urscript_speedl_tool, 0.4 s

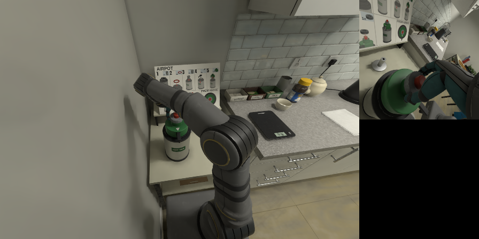R -15 405 423, 0 100 0, 96 0 29, 58, tips 14 4 105, 18 74 105, 3 74 105. Base. Camera 1480, 0 71 71, 100 0 0

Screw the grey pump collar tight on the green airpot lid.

speedl(in_tool([-0.003, -0.005, 0.002, 0.01, -0.01, -1.97]), a=5)
rq_move(33)
set_thumb([-0.003, -0.011, 0.000])
set_index([0.000, 0.018, 0.000])
set_middle([0.000, 0.011, 0.000])
set_base([0.000, 0.000, 0.000])
